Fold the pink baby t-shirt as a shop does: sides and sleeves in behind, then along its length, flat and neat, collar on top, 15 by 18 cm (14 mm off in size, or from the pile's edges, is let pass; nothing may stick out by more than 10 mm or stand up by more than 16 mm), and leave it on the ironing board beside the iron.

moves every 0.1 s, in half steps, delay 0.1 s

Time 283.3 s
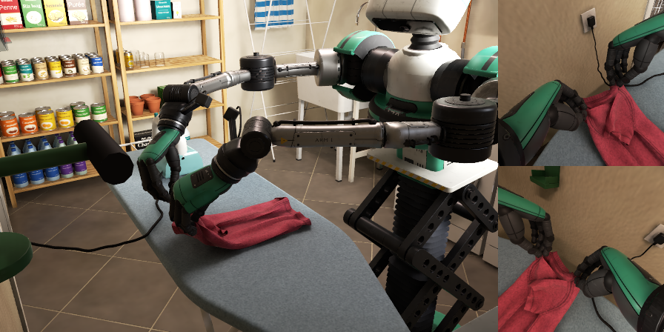C523 R457604459524594475428500430000t516543622i522557625m505555624r488551622l472553609e504561563 L471603436491593535597500525000t516455622i521442625m504446624r488448621l472446609e584558421

R521484512 L522484511
R521484512 L521484512
R522484511 L521484512
R521486512 L521486512
R522488511 L522488511
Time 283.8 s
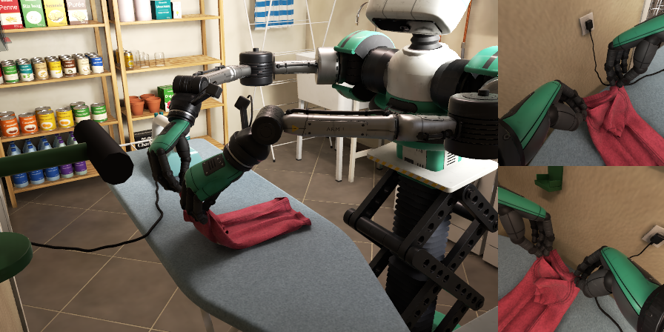C523 R462600462524594475428500430000t516543622i522557625m505555624r488551622l472553609e503559569 L476599439491593535597500525000t516455622i521442625m504446624r488448621l472446609e589555417

R521488512 L521488512
R522490511e500488517 L519490511
R519492511 L519492511
R520492509 L520492509
R519494511 L519492511
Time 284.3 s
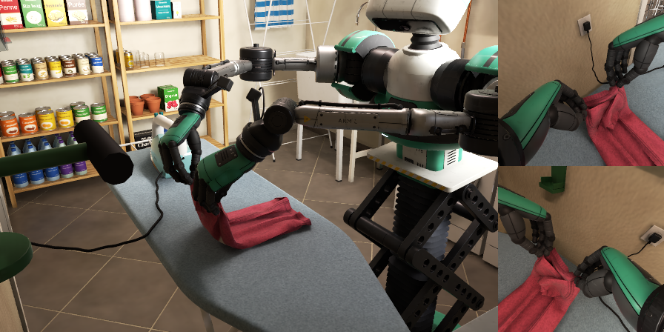C523 R468597465524594475428500430000t516543622i522557625m505555624r488551622l472553609e503557575 L481596442491593535597500525000t516455622i521442625m504446624r488448621l472446609e593553415

R519492511 L519492511e512488494
R519492511 L519494511
R519494511 L519494511
R520496509 L519496508
R517496510 L517494510
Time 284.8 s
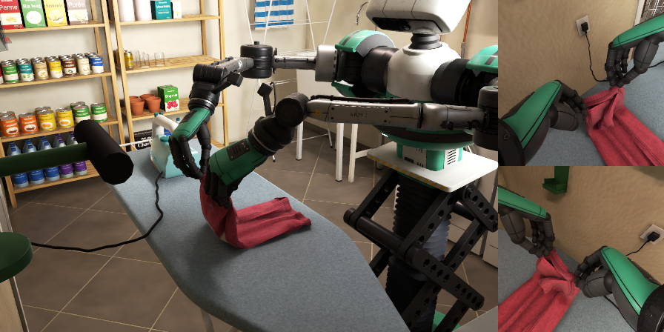C523 R473596468524594475428500430000t516543622i522557625m505555624r488551622l472553609e504556579 L486594445491593535597500525000t516455622i521442625m504446624r488448621l472446609e598551412

R517496510 L519494511
R519496511 L519496511
R517498510 L517498510
R511498505 L511500505
hold
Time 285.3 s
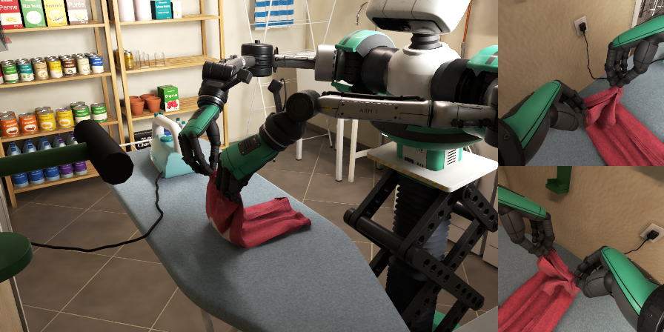C523 R478595470524594475428500430000t516543622i522557625m505555624r488551622l472553609e504556583 L491593448491593535597500525000t516455622i521442625m504446624r488448621l472446609e601551411

L500500500
R500500500
hold
R502500501
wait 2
R502492501498500499500 L502492501
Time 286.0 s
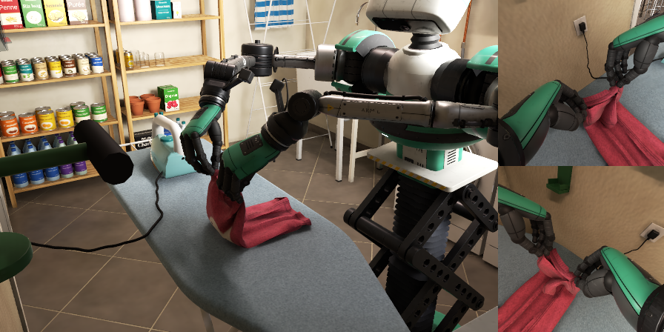C523 R478595470524594475429500430000t516543622i522557625m505555624r488551622l472553609e504556584 L492594448491593535597500525000t516455622i521442625m504446624r488448621l472446609e601551411

R505486503 L505484503
R507482505 L507482505
R507482505 L507484505
R505484503 L505484503
R505484503 L505484503
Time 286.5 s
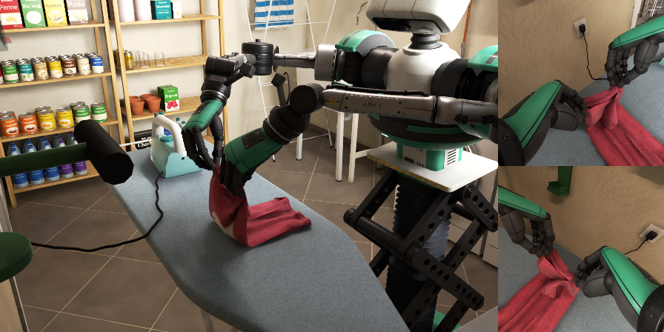C523 R479592471525593474428500430000t516543622i522557625m505555624r488551622l472553609e504555585 L493590449491593535597500525000t516455622i521442625m504446624r488448621l472446609e602550410

R505484503 L505484503
R508486503 L505484503
R508488503 L508486503
R508488503e503488507 L508488503
R507488505 L506488502499498502500
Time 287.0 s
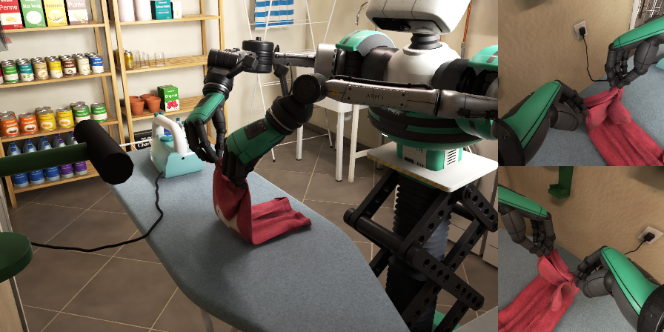C523 R481588472525593474429500430000t516543622i522557625m505555624r488551622l472553609e505554585 L494587449491593535597500525000t516455622i521442625m504446624r488448621l472446609e603548410

R505488503497500500500 L505488503
R507488505 L507488505499500502500
R507488505499500502500 L507488505e508490499
R508488503498500503500 L508490503499500504500e508488499
R508492503 L507492505e510496497
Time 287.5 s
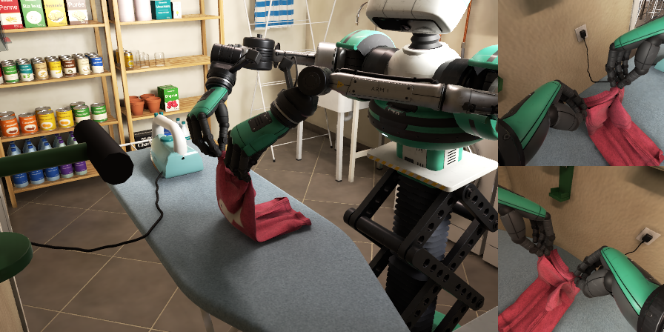C523 R482585473524593473428498430000t516543622i522557625m505555624r488551622l472553609e505552587 L496584450490593534597502525000t516455622i521442625m504446624r488448621l472446609e605547410

R505496503499498502500 L505494503
hold
R500500500500500500500
hold
hold
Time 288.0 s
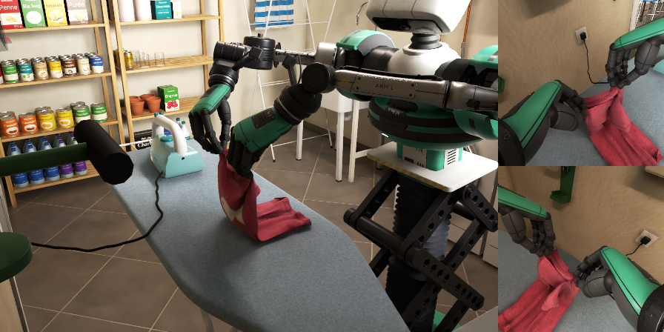C523 R483584473523593472429496430000t516543622i522557625m505555624r488551622l472553609e505552588 L496582451488593534597503525000t516455622i521442625m504446624r488448621l472446609e606546410

hold
hold
hold
hold
hold
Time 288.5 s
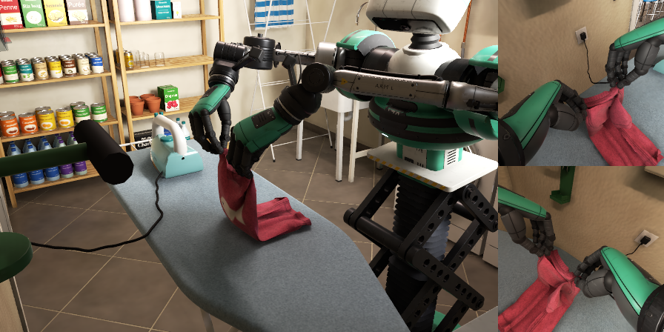C523 R483584473523593472429496430000t516543622i522557625m505555624r488551622l472553609e505552588 L496582451488593534597503525000t516455622i521442625m504446624r488448621l472446609e606546410

hold
hold
hold
hold
hold
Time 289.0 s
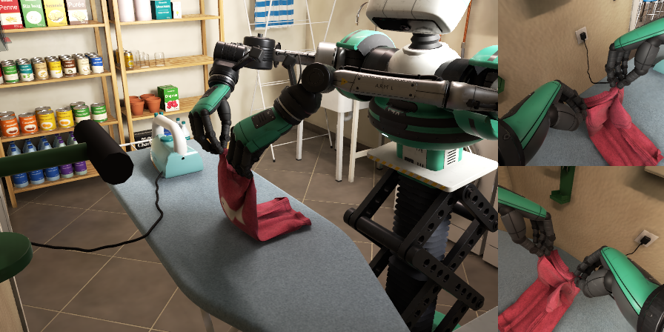C523 R483584473523593472429496430000t516543622i522557625m505555624r488551622l472553609e505552588 L496582451488593534597503525000t516455622i521442625m504446624r488448621l472446609e606546410

R515500503498504499500 L506500499499502502500
R528502505497506498500 L511502495499506502500
R535502505496506499500 L513502495499506502500
R535502505497506498500 L514500498499506502500
R531504505497506498500 L513502499499506502500
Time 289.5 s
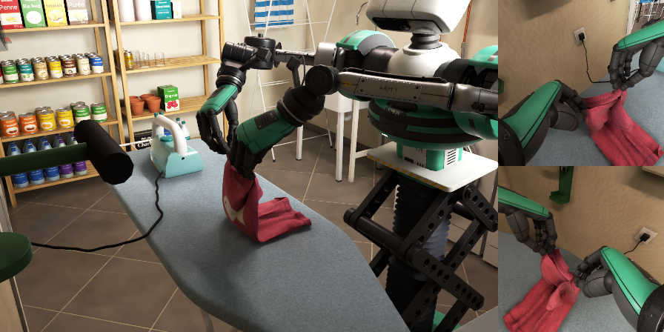C523 R488584474523592469426495432000t516543622i522557625m505555624r488551622l472553609e506552591 L498583450488594533597505522000t516455622i521442625m504446624r488448621l472446609e608547409

R529504504498504499500 L511502498498506499500
R529506504498504499500 L511504498498506499500
R529504504498504499500 L511504498499506502500
R527506504498504499500 L513504499499506502500
R527506504498504499500 L512502501499506502500
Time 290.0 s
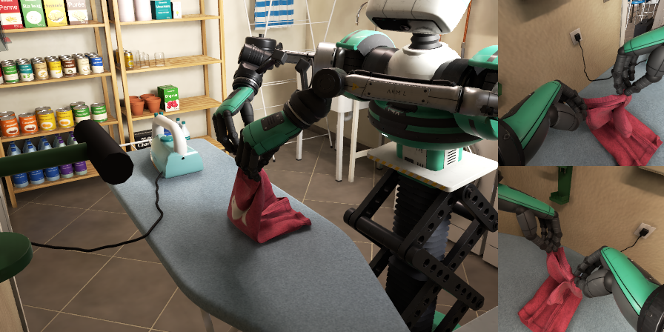C523 R496586475522591466423495436000t516543622i522557625m505555624r488551622l472553609e507553593 L501584450489594533598505517000t516455622i521442625m504446624r488448621l472446609e610548408

R525508503497504498500 L512504501499506502500
R523508502496504499500e503496507 L512504501497506500500
R523510502497504500500 L512504501498506499500
R522510503498504499500 L512504501498506499500
R520510502498504499500 L512506501499506502500
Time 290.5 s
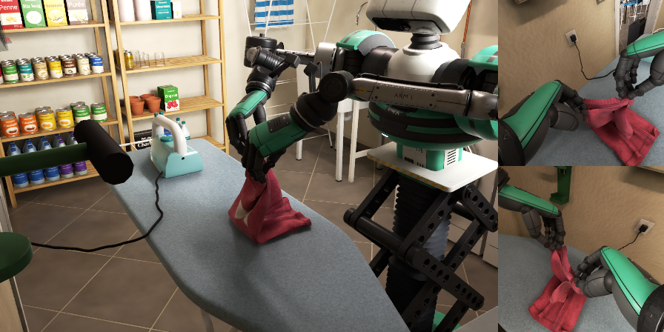C523 R502588476521590463421494440000t516543622i522557625m505555624r488551622l472553609e507553595 L504585450490594532599506511000t516455622i521442625m504446624r488448621l472446609e613549407

R520510502 L510506503499506502500
R520512502500502500500 L512506504497504500500
R516512502498502499500 L510506503497504500500
R512506501 L506504502
hold
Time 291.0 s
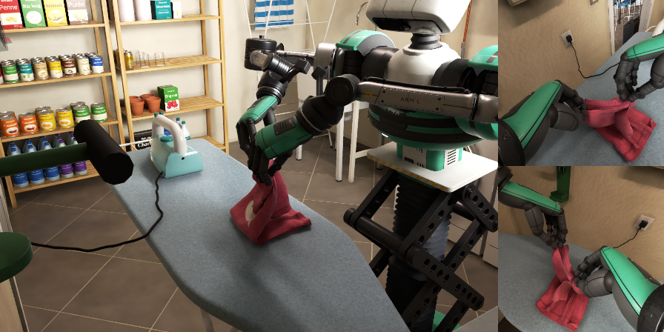C523 R507591476521590461419493442000t516543622i522557625m505555624r488551622l472553609e507554596 L507587450491595530600507506000t516455622i521442625m504446624r488448621l472446609e615550406

hold
hold
hold
R500500500
hold
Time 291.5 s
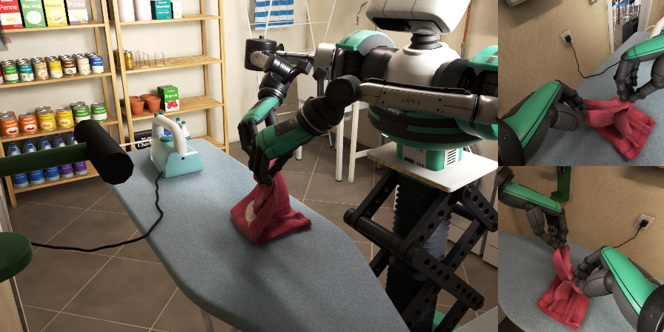C523 R508591476521589461419494442000t516543622i522557625m505555624r488551622l472553609e507554596 L508587450491595530600507506000t516455622i521442625m504446624r488448621l472446609e615550406

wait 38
R499506504500498503500 L505504503
R497512508500496503500 L509510509
R496514509502496501500 L509512511503498500500
R496514512502496501500 L509512511
R497514510502494501500 L510512510
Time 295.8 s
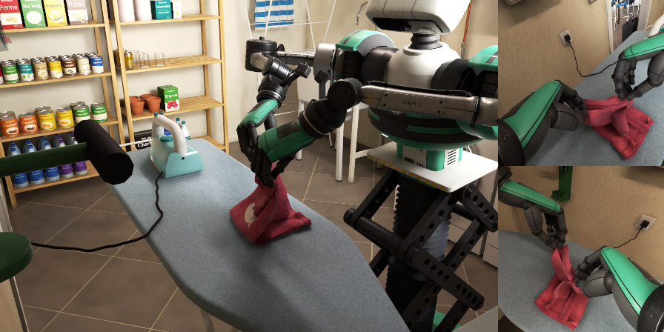C523 R507593478521590462420493440000t516543622i522557625m505555624r488551622l472553609e508555597 L509589452491595531600507507000t516455622i521442625m504446624r488448621l472446609e616551406

R497514510502494501500 L510512510500498500500
R496514509502494501500 L509514511
R497514508502494501500 L509514511501498498500e506494499
R499514509502496501500 L509514511503498500500e506496499
R497512510502496501500 L510514510
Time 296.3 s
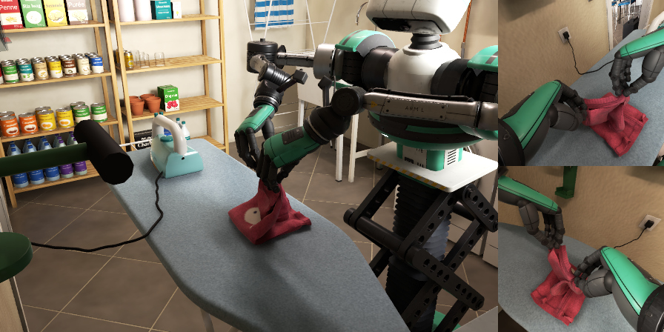C523 R506597480522591464424493436000t516543622i522557625m505555624r488551622l472553609e509557600 L511593455491595531599507508000t516455622i521442625m504446624r488448621l472446609e618551405

R499514509500494503500 L510516510500498500500
R500512507500496503500 L510514510
R499514509503496502500 L509516511501498498500
R499514509503496502500 L511516513503496500500
R499514509502494501500 L511516513
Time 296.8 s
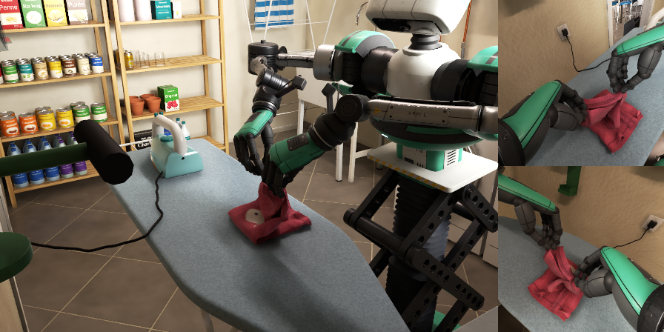C523 R506601483521592466427492433000t516543622i522557625m505555624r488551622l472553609e509558602 L514597457491594532599506510000t516455622i521442625m504446624r488448621l472446609e619552405

R500512507 L512516511500498500500
R500512507502496501500 L510518510500498500500
R501514508502496501500 L512518511500496500500
R500514507502496501500 L512520511
R500514507502496501500e503496507 L511520513502496501500
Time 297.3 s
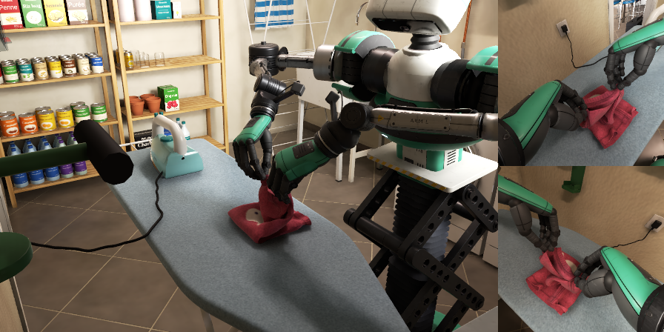C523 R506605485522592469430493429000t516543622i522557625m505555624r488551622l472553609e510559604 L516602460489594533599507513000t516455622i521442625m504446624r488448621l472446609e620554405

R500512507503496502500 L511518513
R501510508502496504500 L510518510500496500500
R502508504 L508512506
R502504501500498500500
R500500500
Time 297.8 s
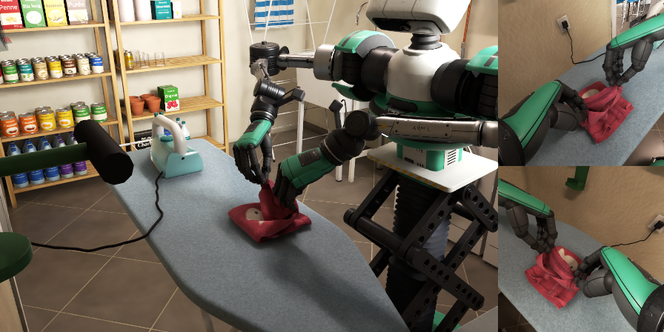C523 R506608487521593471432492427000t516543622i522557625m505555624r488551622l472553609e511559605 L519607463488594533598507516000t516455622i521442625m504446624r488448621l472446609e621556404

hold
R498496499 L497496500
R486482492 L486482495
R474468484503498500500 L475468487501500498500
R468462480 L470462484
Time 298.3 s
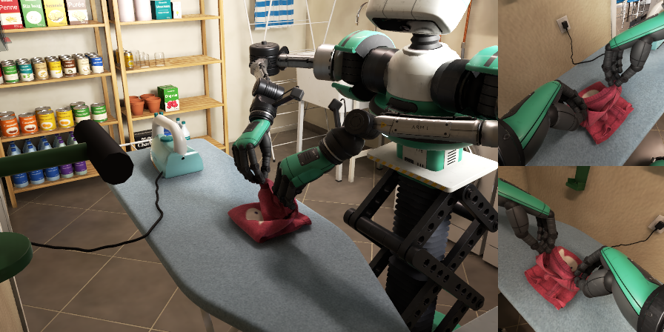C523 R504607486521593471432492427000t516543622i522557625m505555624r488551622l472553609e511559604 L518605463488594533598507516000t516455622i521442625m504446624r488448621l472446609e620555405

R468464480503498500500 L470466484500498497500
R468470480 L468468482
R467474481 L468472482500498500500e481482506
R467476481 L468478482
R467478481500502500500 L467480481500496500500
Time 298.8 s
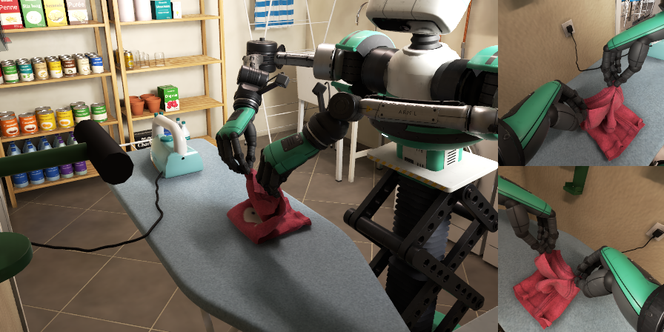C523 R496599481522594473434494425000t516543622i522557625m505555624r488551622l472553609e508556598 L510596458489594533598505518000t516455622i521442625m504446624r488448621l472446609e615552406

R467484481500504500500 L465484480
R467486481500504500500 L465486480499496502500
R466488483500504500500e495488477 L467488481499496502500
R468490482 L470492484
R472494485499502502500 L472496485500496500500
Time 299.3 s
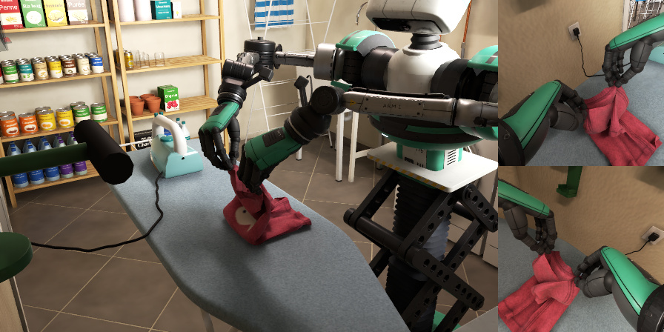C523 R487594476522594473432495427000t516543622i522557625m505555624r488551622l472553609e506554592 L500592453488594532598505520000t516455622i521442625m504446624r488448621l472446609e609550408

R473500486499504502500 L474500484
R475502487 L476500485
R476504488500502500500 L478504487499498502500
R479506488 L478508487
R481508489 L481508489
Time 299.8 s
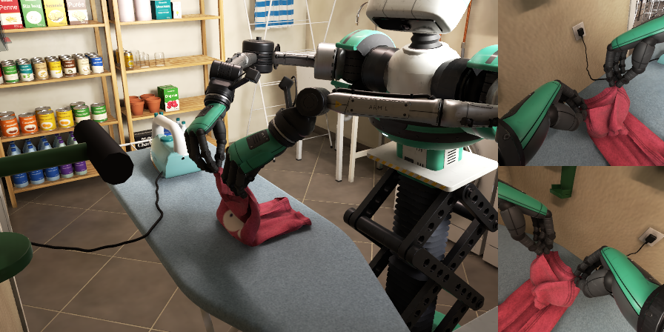C523 R479594472521594472430495429000t516543622i522557625m505555624r488551622l472553609e505554587 L493592449488594532597505523000t516455622i521442625m504446624r488448621l472446609e604551410

R487506494 L489504495
hold
hold
L502500501
hold
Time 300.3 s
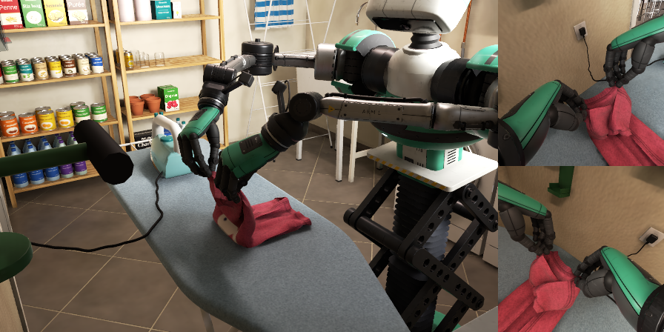C523 R477596470521594472430495429000t516543622i522557625m505555624r488551622l472553609e505555584 L491593447487594532597506523000t516455622i521442625m504446624r488448621l472446609e602552410

L500500500
hold
R500498500 L498498499
R491500496500502500500 L489500495
R481502489 L481504489501498498500
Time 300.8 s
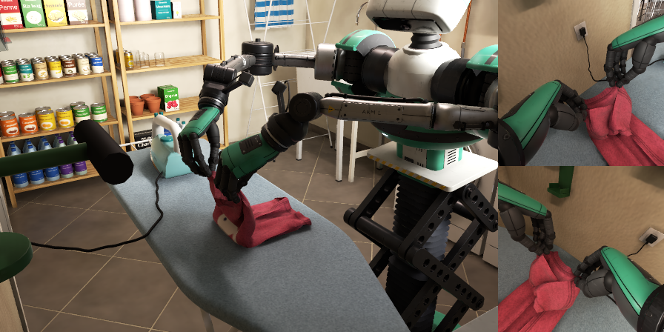C523 R476595470521594472430495429000t516543622i522557625m505555624r488551622l472553609e505555584 L490593447487594532597506523000t516455622i521442625m504446624r488448621l472446609e602552410

R476506485 L478506487
R476506485500502500500 L476508485500498500500
R478508489 L478508487499498502500
R480510491 L481508489e488498506
R481512492500502500500e497500480 L483510490500498500500
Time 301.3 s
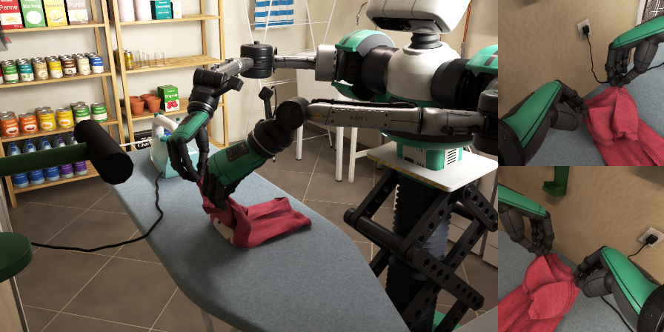C523 R470597466521594472429495430000t516543622i522557625m505555624r488551622l472553609e504556580 L484595443487594532597505525000t516455622i521442625m504446624r488448621l472446609e597553412

R483514490 L481514489500498500500
R481514489499502502500 L483516490
R484522491 L484520491500498500500
R484522491502502501500 L484522491
R486522492 L486524492499498502500
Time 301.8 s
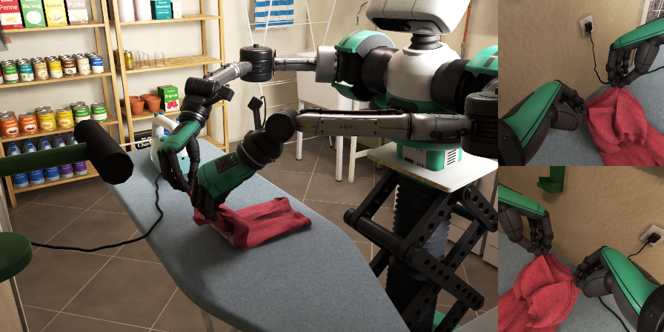C523 R466602464520594472428495431000t516543622i522557625m505555624r488551622l472553609e503557575 L479600441487594532596505526000t516455622i521442625m504446624r488448621l472446609e593554414

R491514496499502502500 L493514495
R498504499 L498504499
hold
hold
hold
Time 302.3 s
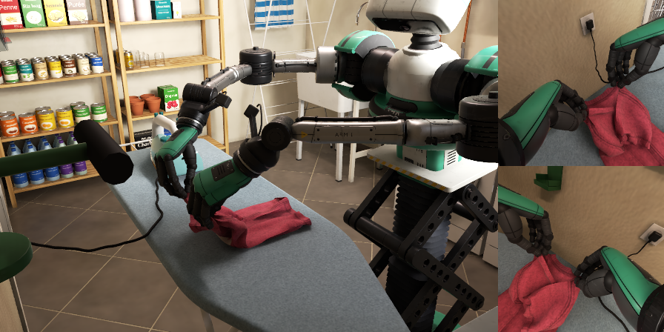C523 R464605463519594472427494432000t516543622i522557625m505555624r488551622l472553609e503559573 L478603440486594532596505526000t516455622i521442625m504446624r488448621l472446609e592556415

hold
R511490505501498498500 L511490505
R522480511501496498500 L524480512501502498500
R528478515500496500500 L528478515501504498500
R528482515500496500500 L527480517500504500500
R528486515 L527486517
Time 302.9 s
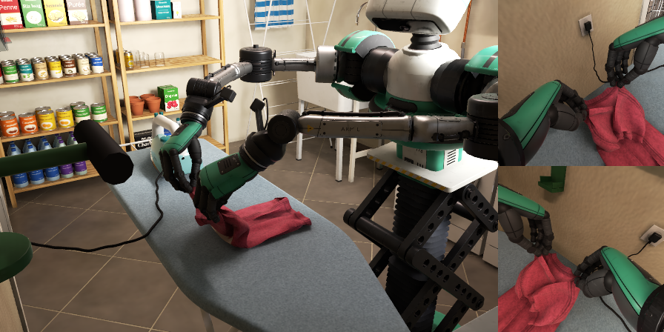C523 R468602465520594472429495430000t516543622i522557625m505555624r488551622l472553609e503558577 L481600442487594532597505525000t516455622i521442625m504446624r488448621l472446609e595555414

R527490514500498500500 L527490517500502500500
R528494515500498500500 L530496516
R530496516 L530496516501504498500e521490491
R532498518501498498500e504492525 L532498518
R532500518e504494522 L532496518
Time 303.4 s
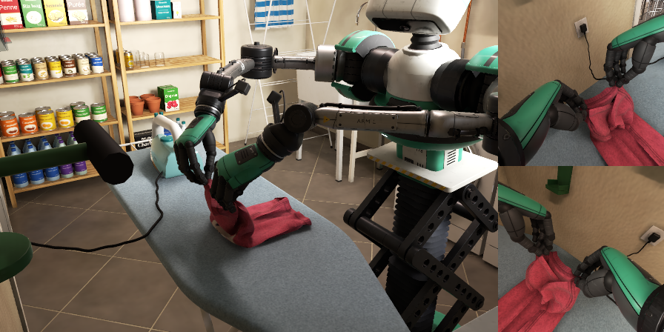C523 R475599469521594472430495429000t516543622i522557625m505555624r488551622l472553609e504557583 L489598446488594532597505523000t516455622i521442625m504446624r488448621l472446609e601553411

R532500518500498500500e504498522 L532500518
R530500516500496500500e505498523 L530500516500502500500
R528502515 L530502516500504500500
R528504515500496500500 L528504515
R530510516 L527510517501504498500
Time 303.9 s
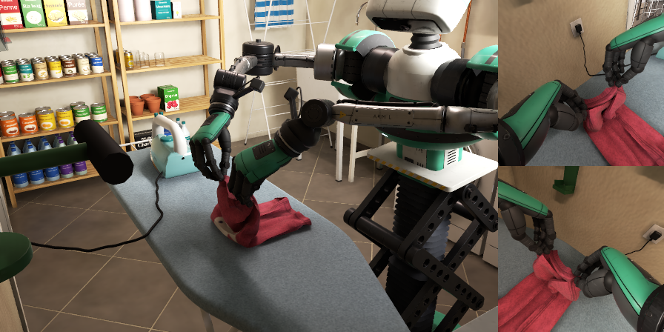C523 R483600473521594473431495428000t516543622i522557625m505555624r488551622l472553609e505555589 L497597451488594532597505522000t516455622i521442625m504446624r488448621l472446609e607551408

R528512515501496498500 L526512516
R527516514501496498500 L526514516500504500500
R525518513 L527516514500504500500
R524518515500498500500 L525516513
R522516513500496500500 L522518513500502500500
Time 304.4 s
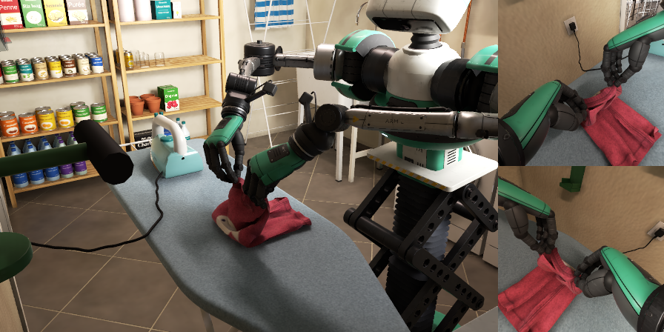C523 R490603478522594474433495426000t516543622i522557625m505555624r488551622l472553609e507557594 L504601455489594533598505519000t516455622i521442625m504446624r488448621l472446609e611553407

R521518512 L521518512500502500500
R520520509 L519520511501502498500
R519522508 L519520508
R516520509500498500500 L516520509500502500500
R508512506 L510512507
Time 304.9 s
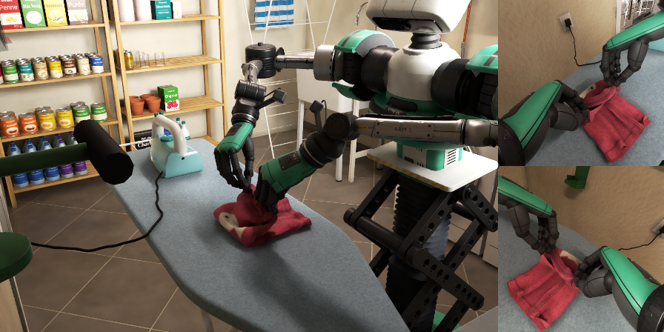C523 R496609481523594474435495425000t516543622i522557625m505555624r488551622l472553609e508559598 L510606458490594533598504517000t516455622i521442625m504446624r488448621l472446609e614555406

R503504502 L503504502
hold
hold
R505504503494500505500 L506504502497500508500
R513508506489500509500e508504520 L513508506497500515500
